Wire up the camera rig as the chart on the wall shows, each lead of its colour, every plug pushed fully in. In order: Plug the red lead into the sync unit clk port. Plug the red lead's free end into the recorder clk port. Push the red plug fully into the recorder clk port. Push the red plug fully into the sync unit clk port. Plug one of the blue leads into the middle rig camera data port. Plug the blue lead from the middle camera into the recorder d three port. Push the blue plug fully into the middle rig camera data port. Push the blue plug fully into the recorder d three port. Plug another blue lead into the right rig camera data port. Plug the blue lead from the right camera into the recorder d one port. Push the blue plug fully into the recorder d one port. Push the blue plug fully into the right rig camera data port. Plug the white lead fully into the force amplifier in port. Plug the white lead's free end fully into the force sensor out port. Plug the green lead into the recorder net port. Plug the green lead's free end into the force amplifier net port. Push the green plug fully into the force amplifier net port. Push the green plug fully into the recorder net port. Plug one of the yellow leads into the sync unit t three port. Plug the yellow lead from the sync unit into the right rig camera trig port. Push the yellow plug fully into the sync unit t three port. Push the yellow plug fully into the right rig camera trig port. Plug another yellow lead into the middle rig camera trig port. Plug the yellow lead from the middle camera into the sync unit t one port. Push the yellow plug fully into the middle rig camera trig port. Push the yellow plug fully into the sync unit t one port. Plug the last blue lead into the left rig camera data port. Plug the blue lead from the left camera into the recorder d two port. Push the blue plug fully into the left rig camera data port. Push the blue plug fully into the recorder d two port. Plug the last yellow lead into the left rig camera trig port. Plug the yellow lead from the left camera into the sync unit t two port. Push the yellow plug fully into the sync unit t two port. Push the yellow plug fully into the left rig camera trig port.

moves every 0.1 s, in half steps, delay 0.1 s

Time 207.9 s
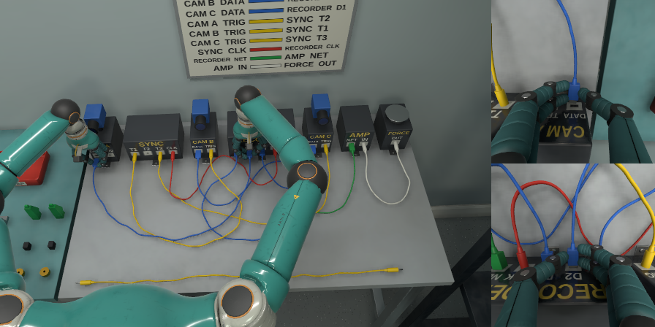C555 R499775448499600499400499490012t500485645i512514646m488514646e535715383 L380775440501600504400501499012t500516645i512487646m488486646e343724373

hold
hold
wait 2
L499500503500492500500e501492502
Rt500509496m500494498 L499500506500486500500
L499500510501490502500
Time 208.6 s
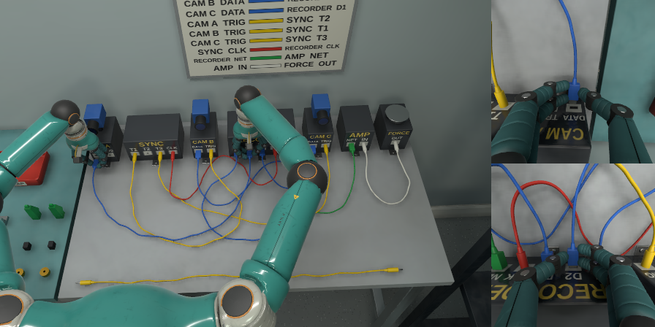C555 R499775448499600499400499490012t500485645i512514646m488514646e535715383 L380775439501600504400501496012t500516645i512487646m488486646e342724373

L499502510
L499500510
R499500506 L498500508
L499500506
L500502507
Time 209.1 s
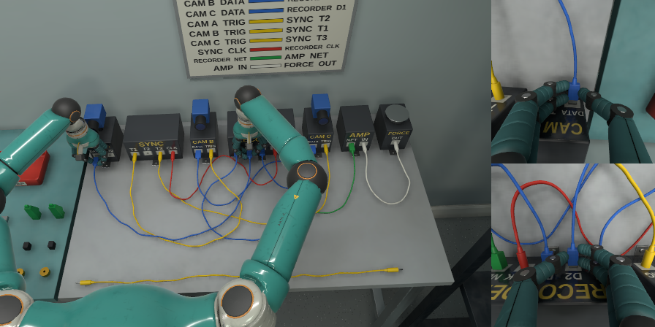C555 R499775448499600499400499491012t500485645i512514646m488514646e535715383 L380775442500600505400501492012t500516645i512487646m488486646e344723374

L500502507
L500500507
hold
hold
hold
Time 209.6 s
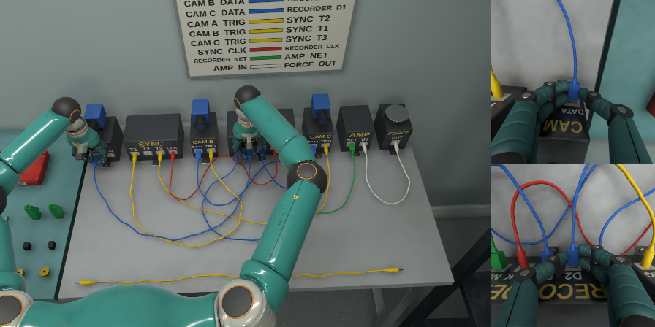C555 R499774448499600499400499491012t500485645i512514646m488514646e534715383 L379774442500600505400501492012t500516645i512487646m488486646e344723374

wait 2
L499500503
L499500498
L501500494
L501500490
L501500490
L499502491
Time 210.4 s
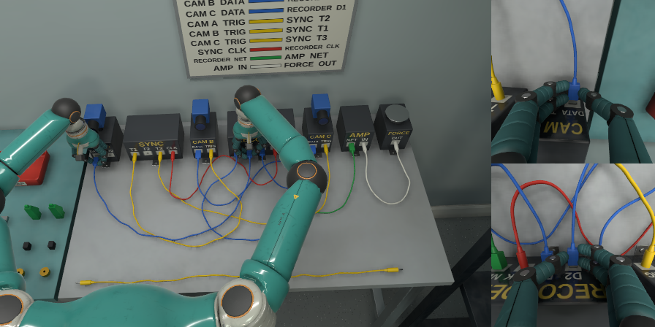C555 R499774448499600498400499491012t500485645i512514646m488514646e535715383 L380774441500600505400501492012t500516645i512487646m488486646e343723373

hold
hold
hold
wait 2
L502502503499500498500
L502504506
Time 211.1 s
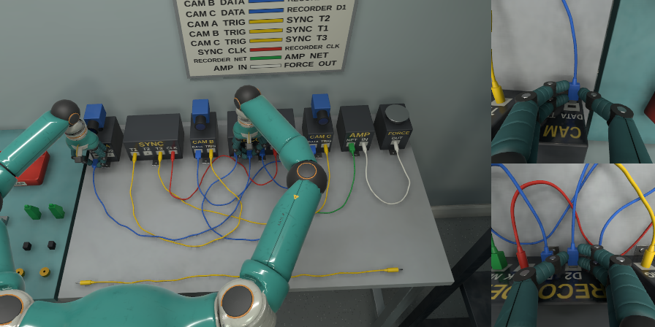C555 R499774448499600499400499491012t500485645i512514646m488514646e534715383 L380774440500600505400501492012t500516645i512487646m488486646e342723373

L500504507
L498504508
L501502509
L501502509
L500502507
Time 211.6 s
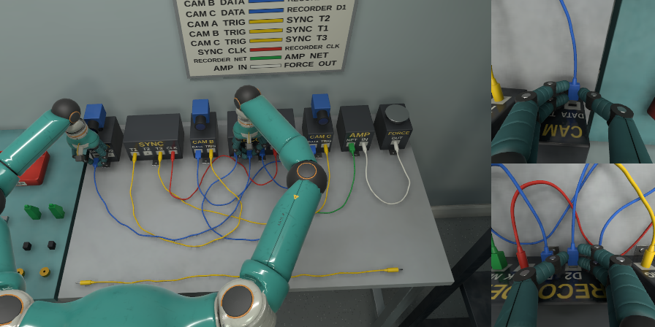C555 R499774448499600499400499491012t500485645i512514646m488514646e534715383 L380775441501600504400501492012t500516645i512487646m488486646e344724374

Ri500491496 L500500507
hold
L498500508
hold
hold
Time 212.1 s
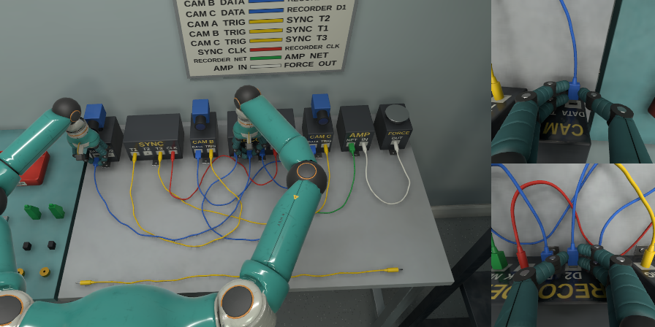C555 R499774448499600499400499491012t500485645i512514646m488514646e534715383 L380775442501600504400501492012t500516645i512487646m488486646e344724374

hold
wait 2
L501512494498500501500
L501522483496500501500
L501530473493500500500
R501500504 L500528471494498502500
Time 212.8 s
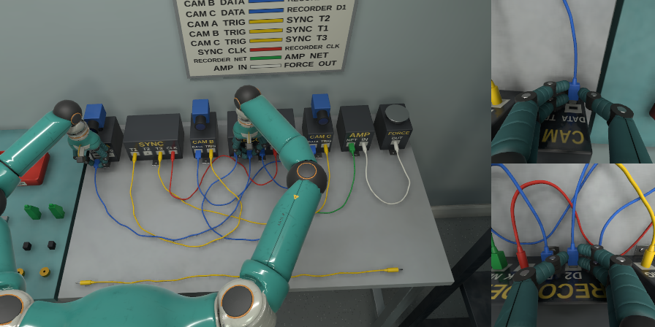C555 R499775448499600499400499491012t500485645i512514646m488514646e534715383 L380777440501600503400501492012t500516645i512487646m488486646e343725373

L500526481
L498522494t500492497i500504498m500506498
L498512501t500497499i500502499m500502499
Lt500501500i500499500m500499500
L501502502t500502500i500498500m500498500
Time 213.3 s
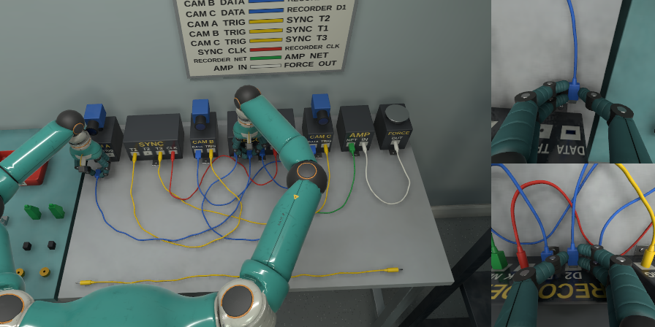C555 R499774448499600499400499491012t500485645i512514646m488514646e535715383 L380783436500600501400500491013t500516645i512486646m488486646e341728372

Lt500504500i500497500m500497500
Li500497500m500497500
Lt500503500
Lt500503500
hold
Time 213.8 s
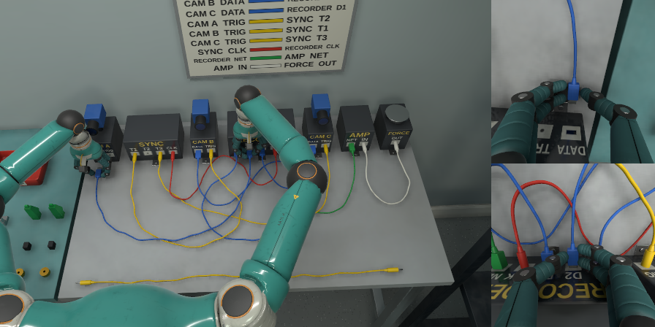C555 R499774448499600499400499491012t500485645i512514646m488514646e535715383 L380783436500600500400500492021t500520645i512482646m488482646e341728372

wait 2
L499502498500502500500
L499504496500504500500
L501504494497504499500
L502504496497504499500t500498501i500502501m500503501
Lt500497501i500503501
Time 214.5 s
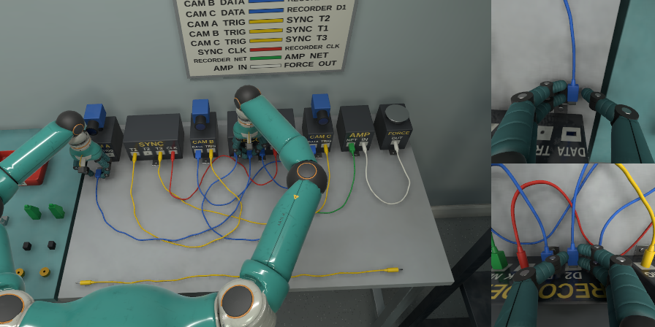C555 R499774448499600499400499491012t500485645i512514646m488514646e535715383 L380783435500600500400500494022t500521645i512482646m488482646e341728372

L502504499i500504501m500504501
L502506499t500495500i500505500m500505500
L500506500500500500500t500495500i500506500m500506500
Lt500497500i500506500m500506500
Lt500497499i500502499m500502499
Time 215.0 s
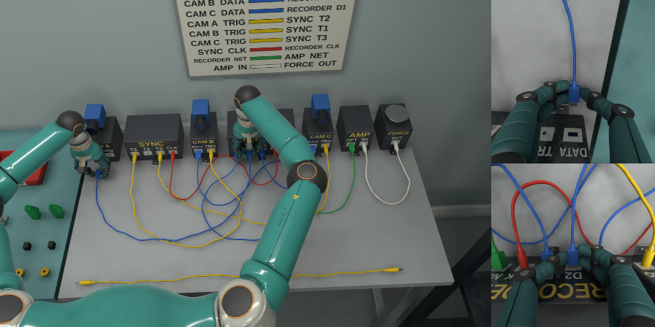C555 R499774448499600499400499491012t500485645i512514646m488514646e535715383 L380783435500600500400500495014t500518646i512486647m488486647e341728372

Lt500493497i500505498m500504498
Lt500488495i500507496m500507496
Li500508496m500508496
L500504500t500488496i500509497m500509497
L500492500t500489496
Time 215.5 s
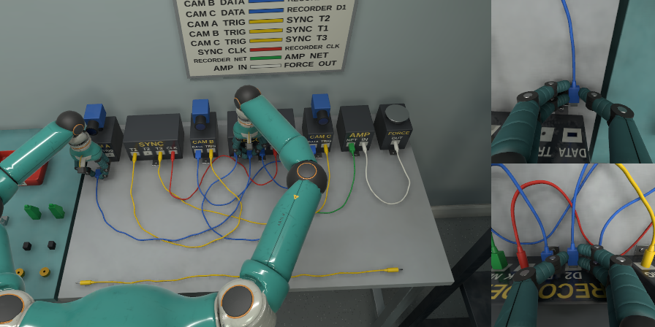C555 R499774448499600499400499491012t500485645i512514646m488514646e534715383 L380783435500600500400500495012t500516645i512488646m488488646e341728372

L502478499
L502462499t500491497i500508497m500507497
L502456496t500493497i500506497m500506497
L501462494e494472499
L501472494t500492497m500506498e497482499
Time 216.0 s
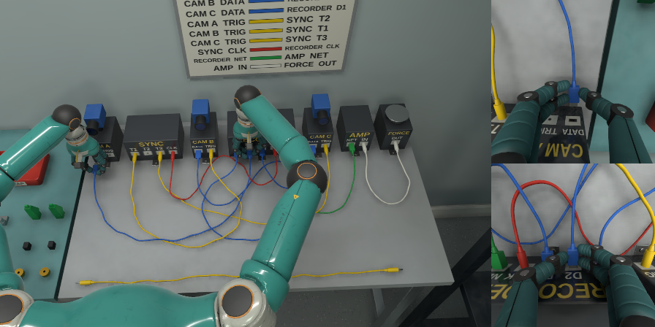C555 R499774448499600499400499491012t500485645i512514646m488514646e535715383 L381775434500600500400500495012t500517645i512488647m488488646e340725372

L501484497i500506498e501494502
Le500496500
hold
hold
hold
L497508514504506499500
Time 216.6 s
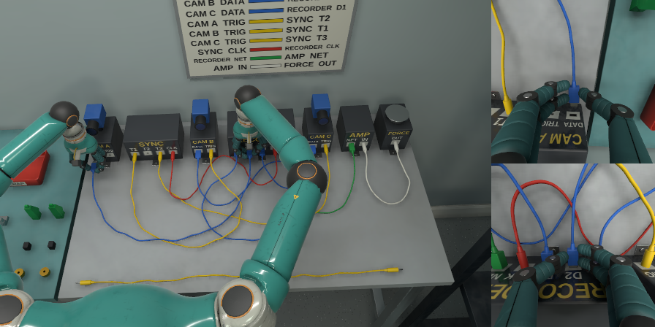C555 R499774448499600499400499491012t500485645i512514646m488514646e535715383 L381772433500600500400500495012t500517645i512487647m488487647e340722371

Ri500492498m500493498 L494514523507510500500
L495514525506508498500
L498510523504506499500
L500504514
hold
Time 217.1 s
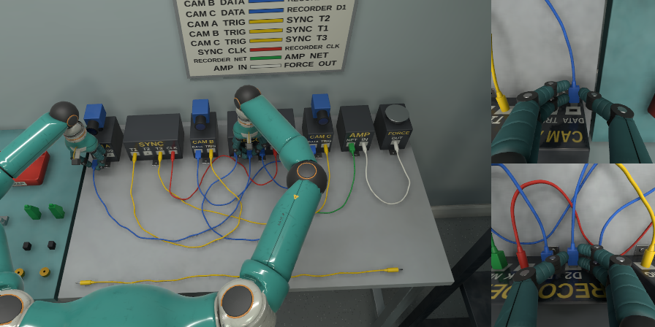C555 R499774448499600499400499491012t500485645i512514646m488514646e535715383 L380775438501600504400501501012t500517645i512487647m488487647e341723372

hold
hold
hold
L501502504499500498500
L502502506
L502500506499502498500
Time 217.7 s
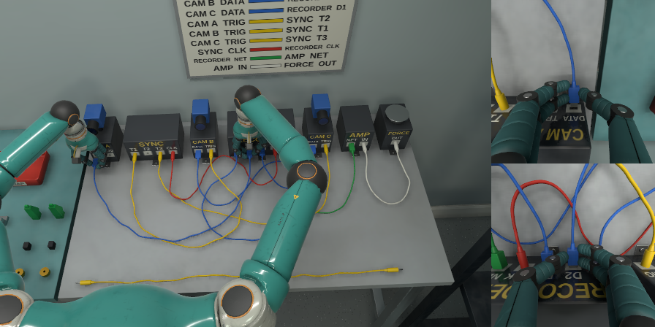C555 R499774448499600499400499491012t500485645i512514646m488514646e535715383 L380775439501600504400501501012t500517645i512487647m488487647e341723372

L502500506
L500500507
L500500507
L499500506
L498500508
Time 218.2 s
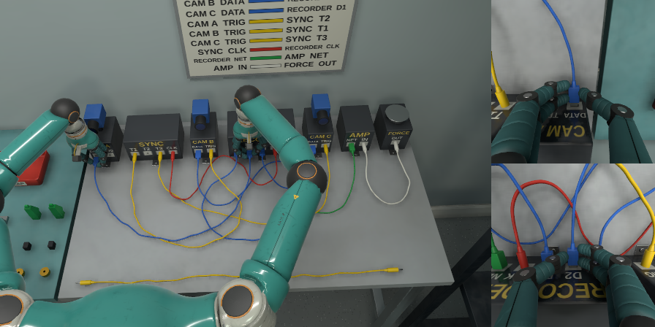C555 R499774448499600499400499491012t500485645i512514646m488514646e534715383 L380775441502600504400502502012t500517645i512487647m488487647e343723373

L498502508
L500502507t500491497i500508497m500507497
L500502507t500490496m500508497
Lt500489496i500509497m500509497
hold
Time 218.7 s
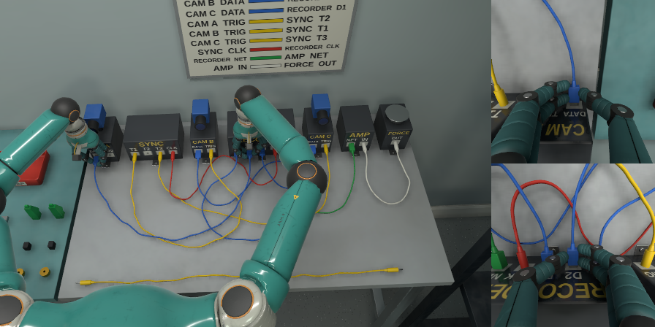C555 R499774448499600499400499491012t500485645i512514646m488514646e534715383 L380775441502600503400502502012t500516645i512487647m488488646e344723374

hold
hold
Rt500514494i500487494m500489495 L500500507t500484493i500514494m500513494
R502502506t500513494i500488495m500489496 L501500509t500485494i500512495m500512495
Rt500504499i500496499m500497499 L500500507t500495499i500504499m500504499
R501500502t500499500i500501500m500501500 L499500503t500501500i500499500m500499500
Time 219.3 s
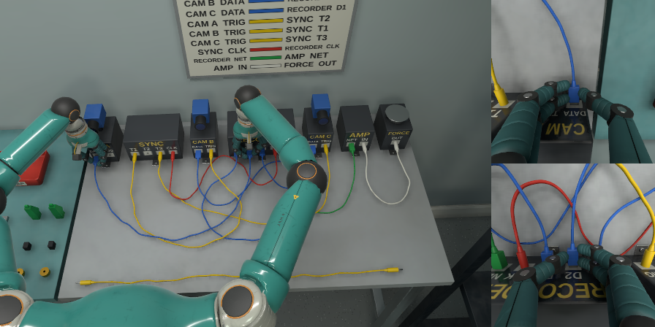C555 R499774448499600499400499491012t500485645i512514646m488513646e534715383 L380775441502600503400502502011t500516645i512487646m488488646e344723374

R503500501504500499500t500498500i500503500m500503500 L499502503503498501500t500502500i500497500m500497500
R502502499507500500500t500497500i500504500m500504500 L499502503506498501500t500503500i500496500m500496500
R502504496512500500500t500497500 L500502500508498502500t500504500i500496500m500496500
R501504494514500500500t500498500i500502500m500503500 L502504499508498502500
R500502493512498500500t500498500i500502500 L502502499506498501500t500501500i500497500m500496500
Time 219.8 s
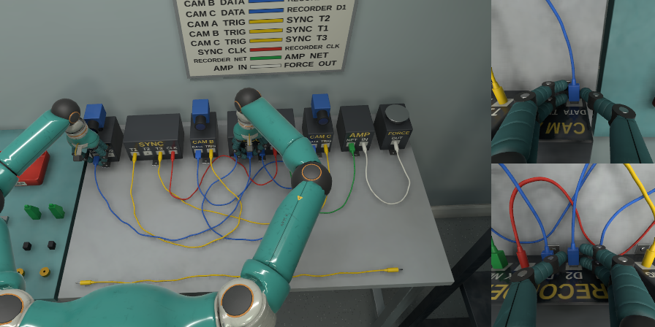C555 R500775448500600504400500490019t500482645i512518646m488518646e538715381 L380775442501600507400501501019t500520646i512483647m488484647e342724373

R499502496507498500500 L500500500503498501500
hold
hold
hold
Rt500503501i500496501m500497501 Lt500495500i500506500m500505500
Ri500496500
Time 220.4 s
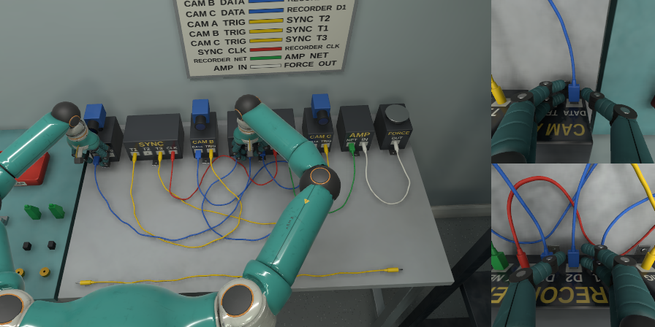C555 R500775447499599510401500490022t500480645i512520646m488518646e542715379 L380775442500599510400500500023t500521646i512480647m488480647e341724372

Rt500504500i500495500m500496500 Lt500495500i500506500m500505500
Rt500505500i500494500m500494500 Lt500499500i500506500m500506500
Rt500505500i500495500m500494500 Li500501500m500505500
Rt500501500i500499500m500499500 Li500501499m500506500
Rt500508496i500494497m500494497 Lt500493498i500506498m500503499
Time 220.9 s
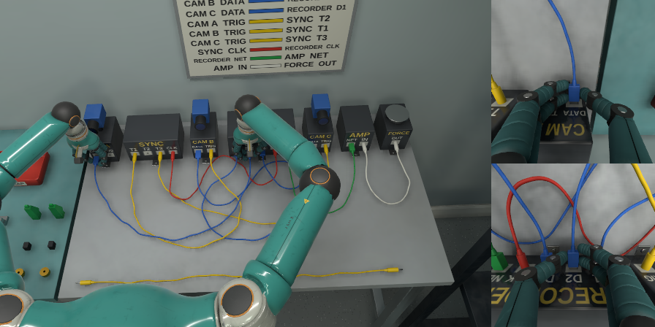C555 R499775447499599510401500489013t500484646i512514647m488515648e542715379 L380775442500599510400500500015t500518646i512486648m488487647e341724372

R500500500t500516492i500488494m500487494 Lt500485494i500512495m500509496
Rt500521489i500483492m500483492 Lt500478490i500517493m500514493
Ri500484493 Lt500477489i500518492m500516492
Rm500483493
hold
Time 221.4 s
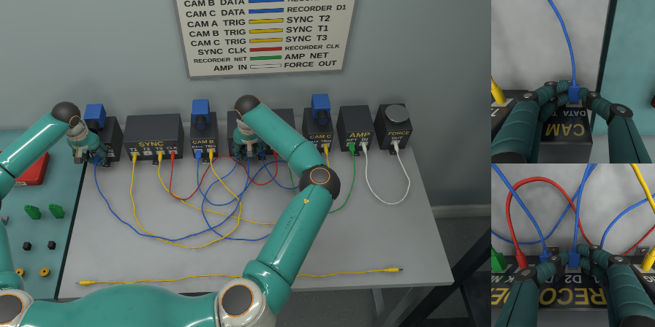C555 R499775447499599510401500489009t500487644i512512646m488514647e542715379 L380775442500599510400500500011t500516645i512487647m488488647e341724372

R502498503 L501500502
R502496506 L501498504
R500496512 L501496509
R500498514 L500498512
R501498516 L502498513
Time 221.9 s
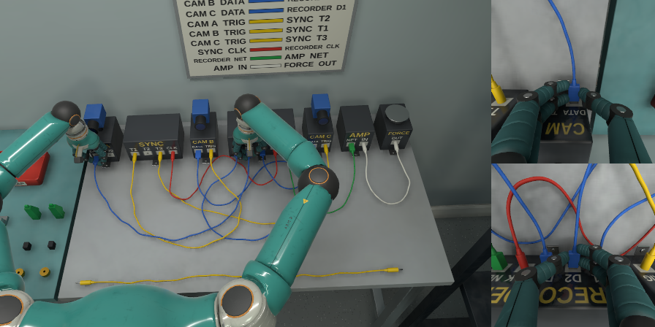C555 R499775447499600509401500489009t500487644i512512646m488514647e541715380 L380775442500600509400500500011t500516645i512487647m488488647e342724373

R502498521 L501498516
R503498522 L500498519503500501500
R503498522 L502500521
R503498522 L500500519
hold
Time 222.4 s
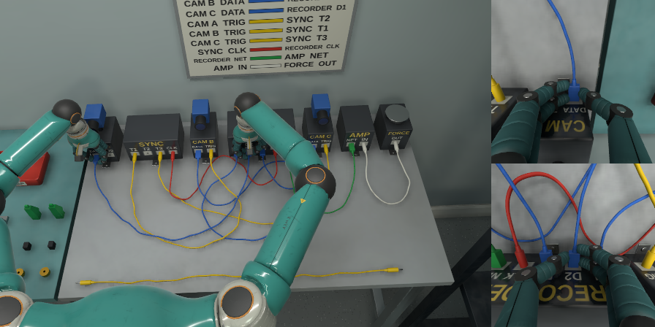C555 R499775449499600509401500489009t500487644i512512646m488514647e539716381 L380775443500600509400500500011t500516645i512487647m488488647e344724374

hold
hold
hold
hold
R502496511e503486498 L501500509
R502496499e515490490 L502500499t500483493i500514495m500512495
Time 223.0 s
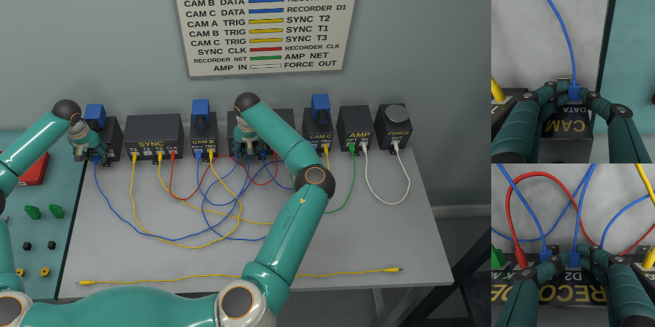C555 R499775449499600509401500489009t500487644i512512646m488514647e539716381 L380775443500600510400500500011t500516645i512487647m488488647e344724374

R502498499e510492493 L501500497t500494498i500505499m500504499
Re502498499 Lt500501500i500499500m500499500
Lt500502500i500498500m500498500
R501498502500502500500 Lt500503500i500497500m500497500
Lt500504500i500496500m500496500
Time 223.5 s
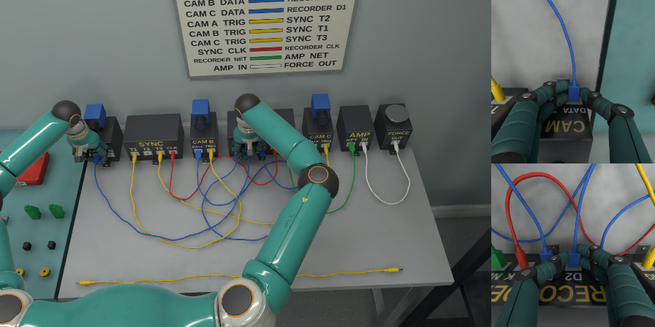C555 R499775448499600510401500489009t500487644i512512646m488514647e541714380 L380775443500599510400500500016t500518646i512485647m488486647e342724373

Lt500504500i500495500m500493500
Lt500501500m500493500
Lm500493500
hold
hold
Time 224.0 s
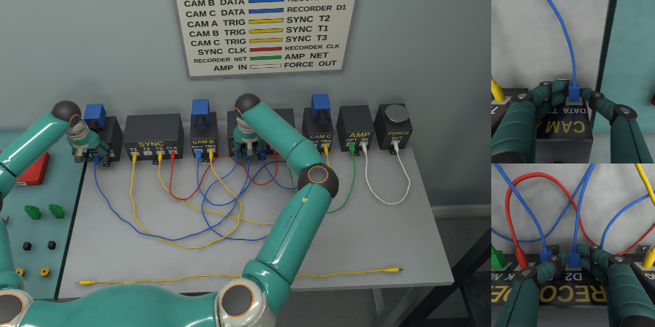C555 R499775448499600510401500490009t500487644i512512646m488514647e541714380 L380775443500599510400500500025t500521646i512480647m488478647e342724373

L500502500
Lm500500499
L502504499m500501499
L502504499
L502504499m500502500
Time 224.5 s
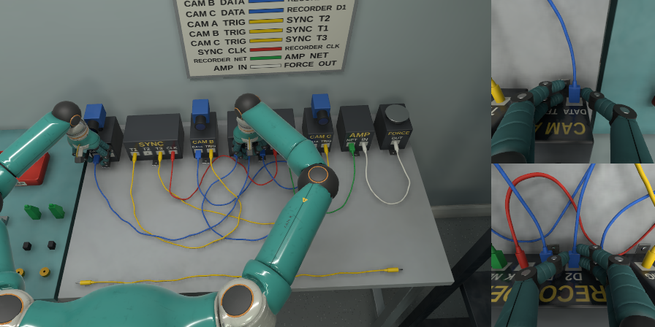C555 R499775448499600510401500490009t500487644i512512646m488514647e541714380 L380776443500599510400500500025t500521646i512480647m488478646e342724373

L502502499
Lt500494500i500506500m500503501
Lm500504501
Lt500497499i500506499m500504500
L502500499t500501499i500507499m500505500
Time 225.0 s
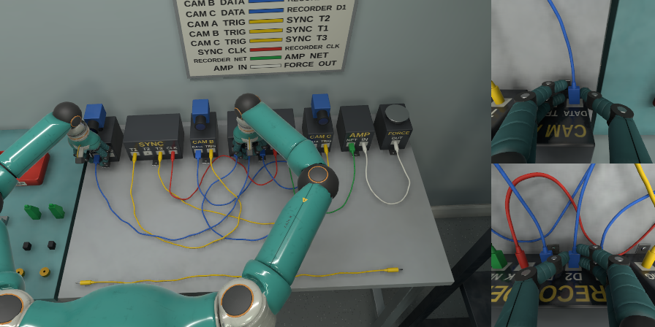C555 R499775448499600510401500490009t500487644i512512646m488514647e541714380 L380776443500599510400500500018t500518646i512484647m488481647e342724373

L502500499m500505500
Li500501500m500505500
Li500499500m500505500
Lm500505500
Lm500505500
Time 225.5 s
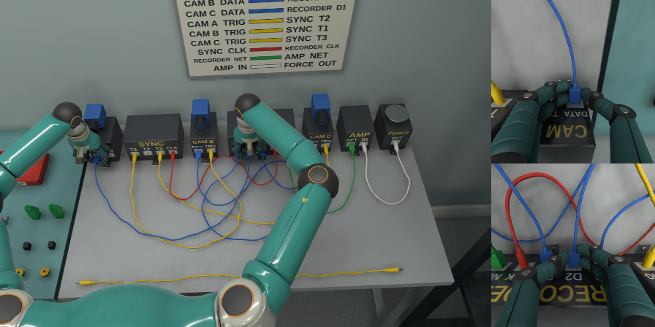C555 R499775448499600510401500490009t500487644i512512646m488514647e541714380 L380776443500599510400500500016t500520646i512487647m488488647e342724373

L501498504t500496499i500504499m500503499
L500496507t500488495i500510496m500509495
L499496510t500480492i500516494m500514493
L499496510t500479491i500516493m500516492
L499496513
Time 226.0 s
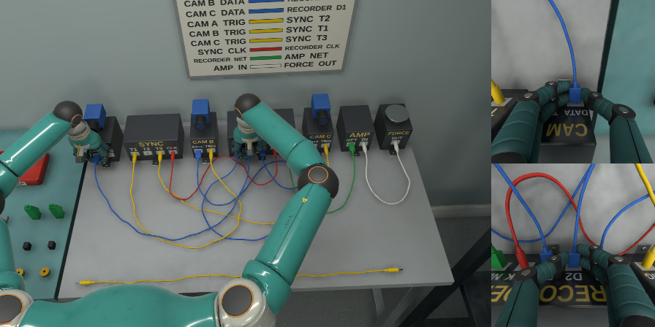C555 R499775448499600510401500490009t500487644i512512646m488514647e541714380 L380776443500600509400500500012t500518645i512488646m488489646e343724373

L498496516i500516493
L499498520
L499498520t500480491
hold
R500500500
hold
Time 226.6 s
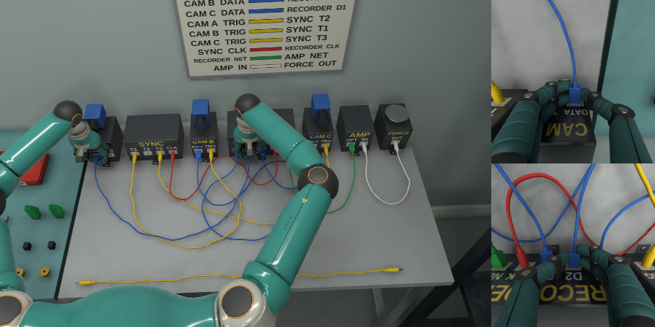C555 R499775448499599510401500490009t500487644i512512645m488514647e540714380 L380776443500600509400500500011t500517645i512488646m488490646e344724373

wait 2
L499498510
L500496500t500485494i500512495m500512495
Rt500512495i500491497m500488495 L498498494t500495498i500504498m500504498
R502498499t500501499i500501500m500498498 L499496491t500501500i500499500m500499500
R503494498t500492501i500508501m500505500 L499494491t500502500i500498500m500498500
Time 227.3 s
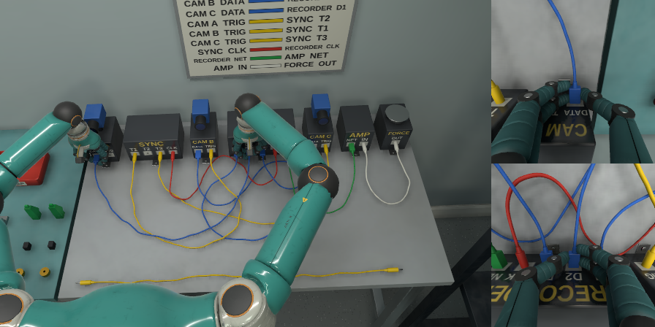C555 R499775448499600510401500490009t500487644i512512646m488514647e541714380 L380776443500599511400500500012t500518645i512488646m488489646e342724373

R504488495t500491501i500509501m500506500 L500490493t500503500i500497500m500497500
R501472487t500491501i500509500m500505499 L501480490t500504500i500495500m500497500
R504460476500502500500t500497500i500503500m500502499 L502468484t500503500i500494500m500494499
R519456464500510500500m500500499 L504456473500494500500t500500501m500495500
R539458450498518501500t500502500i500498500m500499500 L507452464497488499500t500498500
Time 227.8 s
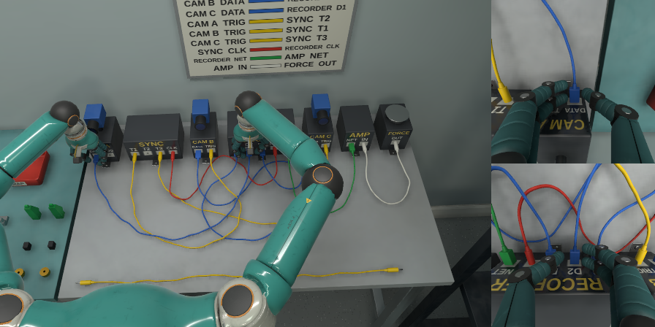C555 R500769445499599510400500490026t500478645i512521646m488521646e543712378 L380771440500599511400500500021t500522645i512483646m488484647e340723371

R561474443498528501500 L512466461497480499500e483478489
R574494442497534499500e561484443 L515482461497472499500t500499500m500499500
R574506442496536501500e555484442 L517492460497468499500
R570504442497538502500 L517494460497468499500
R573502440497538502500 L515502461497470499500
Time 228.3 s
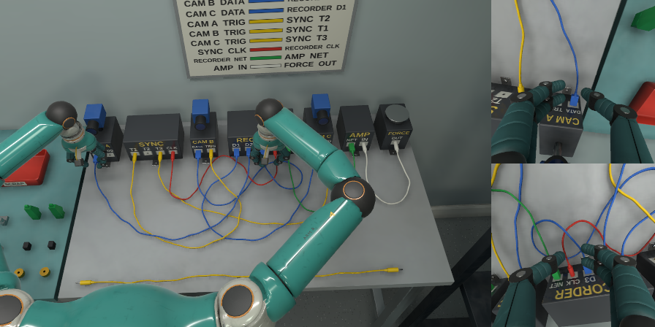C555 R516764431501600509401500517023t500479645i512520646m488520646e559706364 L384763430498600509402500479023t500521645i512480646m488481647e336718369

R579494441497536499500 L517498465497470499500
R579494441496536501500 L517500465496470498500
R579498441497538502500 L519500466496470498500
R579498441498538501500 L517500465499470498500
R578496440498536501500 L519500464499470498500
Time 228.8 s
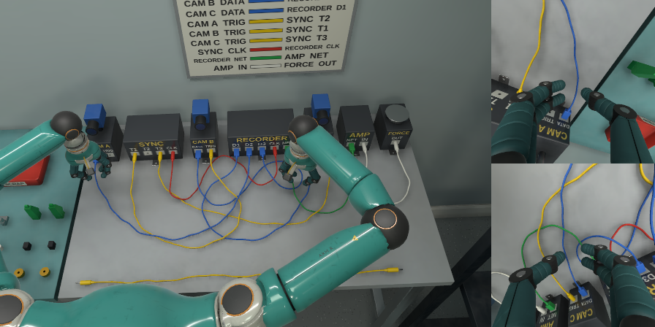C555 R537764415503600506414499550023t500480645i512520646m488520646e571703345 L388763420497600506412500452023t500520646i512480646m488480647e334718368

R576494441498536501500 L516500463497468499500
R574496442497536502500 L516498463497468499500
R576498441497536502500 L516498463498470497500
R579500438498538501500 L516498463498470497500
R581500437498538501500 L516498463497470499500
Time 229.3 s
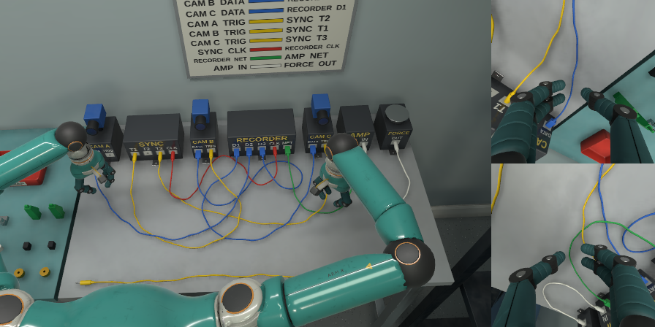C555 R559763399503600503436499577023t500480645i512520646m488520646e577698325 L393763410497600504430501429023t500520646i512480646m488480647e333719367

R581498437498536501500e502488434 L516500463497470499500
R578500440498536501500 L515500461498470497500
R574502442498538501500 L512500461498468497500
R574504442498538501500 L514502462499468498500
R575504443498536501500 L517504465499470498500
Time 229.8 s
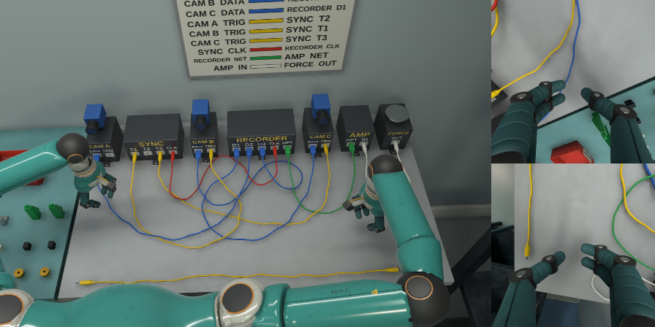C555 R580763382502600501467500594023t500480645i512520646m488520646e577694307 L397763399498600502453501411023t500520646i512480646m488480647e332719366

R576504441498536501500 L519506466499470498500
R574500442498534501500 L519506466499472498500
R568500446500532500500 L517504467499476498500
R560502456501530502500 L515502471499478498500
R547502467498522501500e498504487 L510502479497482499500
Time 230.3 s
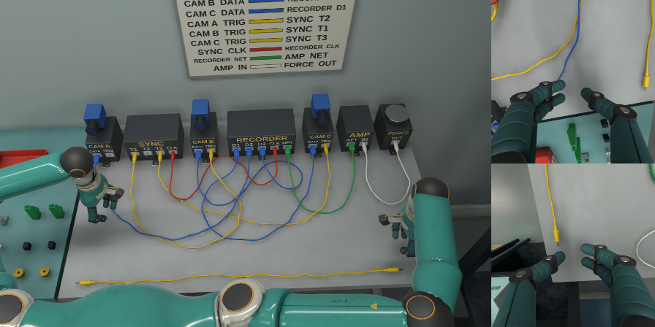C555 R600763366501600500499500600023t500480645i512520646m488520646e575691297 L402764390499600501479501402023t500520646i512480646m488480647e333719366

R534500475498514501500 L506500487497488499500
R517500486500508500500 L502500492
hold
hold
hold
